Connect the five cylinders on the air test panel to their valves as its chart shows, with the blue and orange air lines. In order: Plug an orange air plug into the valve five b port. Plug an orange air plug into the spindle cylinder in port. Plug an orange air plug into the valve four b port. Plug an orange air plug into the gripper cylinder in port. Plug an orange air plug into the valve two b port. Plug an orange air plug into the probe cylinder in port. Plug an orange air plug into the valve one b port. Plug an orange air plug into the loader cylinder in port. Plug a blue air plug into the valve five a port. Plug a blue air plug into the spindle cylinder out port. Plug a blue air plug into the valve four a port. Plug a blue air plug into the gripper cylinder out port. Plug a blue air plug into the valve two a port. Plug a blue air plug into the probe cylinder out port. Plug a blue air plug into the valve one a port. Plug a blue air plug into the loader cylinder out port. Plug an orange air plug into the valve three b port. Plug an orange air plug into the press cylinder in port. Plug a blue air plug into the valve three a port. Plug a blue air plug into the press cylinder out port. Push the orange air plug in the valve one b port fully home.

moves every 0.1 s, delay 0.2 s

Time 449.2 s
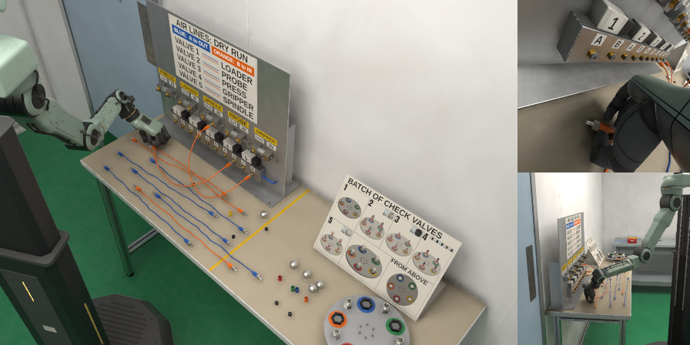C544 R391869670503600498598497479010t522535629i523577631m508552589r487548579e347789592

hold
hold
Rt500501500i500498500
Rt500505500i501495500
hold
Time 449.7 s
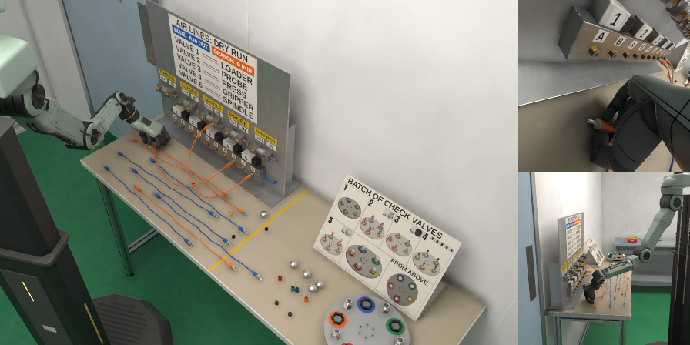C544 R391870671503600499598497479010t522535629i523577631m508552589r487548579e347789592

Ri501495500
Ri500495500
Rt500501500i500495500
Rt500502500i500498500
Rt501504497i501495497m500500499r500500499
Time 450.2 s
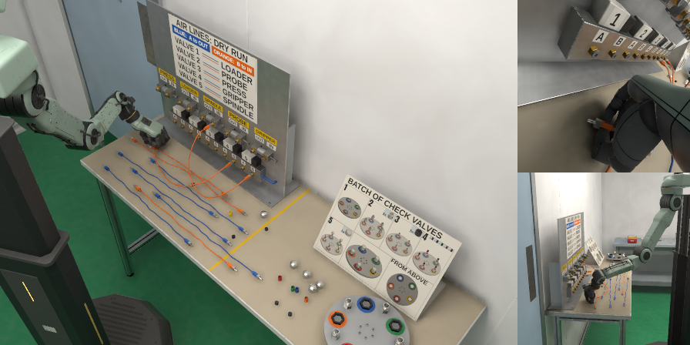C544 R391869671503600499598497479002t522540629i524570631m508552589r487548579e347789592

Rt501512494i502489493m500500496r500500497
Rt502517490i503483489r500500496
Rt502516492i503485491m500500496
R500496499t503517492i503483491m500500496r500500497
R500492499m500500496r500500497
